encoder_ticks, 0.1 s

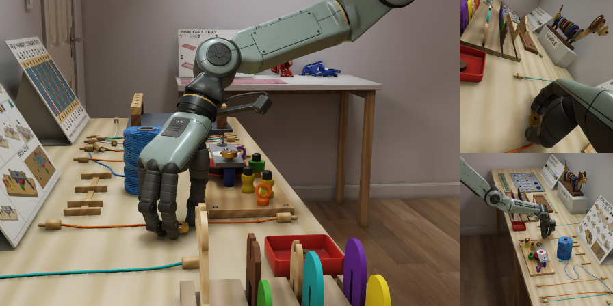R joints -24 36 36 31 -45 -53, 656 350 19, 0 0 -100, 50 87 0, 39, tips 19 27 149, 31 85 150, 8 85 150, -13 48 79. Torso joints 782. Camera 514 1228 318, 7 -97 -21, -100 -8 1
1779,2459,2454,2395,1535,1444,39,19,27,149,31,85,150,8,85,150,-13,48,79,782

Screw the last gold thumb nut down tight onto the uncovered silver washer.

1778,2464,2439,2400,1544,1437,38,20,27,149,30,85,150,8,85,150,-13,48,79,782
